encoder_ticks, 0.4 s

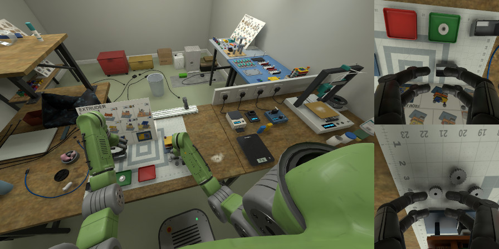R joints -17 -6 20 93 136 119 70, 474 -94 14, 19 -1 -98, 7 100 0, 31, tips 18 -23 131, 18 24 131, -18 22 131, -18 -22 131. L joints 6 2 53 59 116 153 18, 538 249 138, 0 0 -100, 2 100 0, 22, tips 18 19 131, 18 -19 130, -18 -19 130, -18 18 130. Torso joints 843. Base. Camera 107 -22 784, 60 -19 -78, -29 -96 0
1852,1978,2279,3103,3593,3400,2848,31,18,-23,131,18,24,131,-18,22,131,-18,-22,131,2120,2076,2651,2723,3364,3788,2258,22,18,19,131,18,-19,130,-18,-19,130,-18,18,130,843,0,0,2048

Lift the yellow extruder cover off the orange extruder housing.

1854,1949,2427,3129,3429,3647,2674,30,18,-24,131,18,23,131,-18,22,131,-18,-22,131,2120,2076,2651,2723,3364,3788,2258,22,18,19,130,18,-19,130,-18,-19,130,-18,19,130,843,0,0,2048
